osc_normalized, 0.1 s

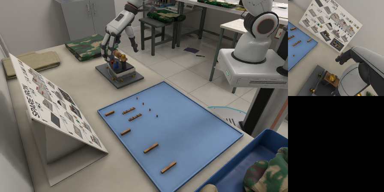R 719 104 149, 0 0 -100, 76 65 0, 136, tips 21 -16 175, 33 148 177, 9 149 178, -14 57 94, -30 55 84. Base. Camera 537 955 551, 7 -79 -61, -100 -8 -2

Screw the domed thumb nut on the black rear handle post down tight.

[0.001, -0.002, 0.034, 0.000, -0.006, 0.007, -1.00, 0.000, 0.028, 0.003, -0.002, -0.018, -0.001, 0.000, -0.020, 0.000, 0.000, 0.000, 0.000, 0.000, 0.000, 0.000, 0.000, 0.000, 0.000]
